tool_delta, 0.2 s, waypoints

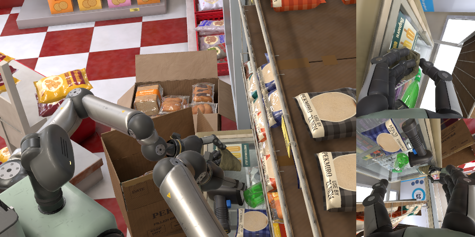R -20 1102 1127, 23 79 57, -93 0 37, 122, tips 0 -71 145, 23 69 147, 0 69 147, -23 69 147. L -7 1230 1395, 80 46 38, 42 -89 20, 3, tips 0 14 147, 23 -22 147, 0 -6 144, -23 -15 147. Camera 2109, -7 61 79, 99 11 0

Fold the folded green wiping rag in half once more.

R499500500500500500499t500500500i500500500m500500500r500500500 L493511501498499517497t500495498i500500500m500507497r500500501
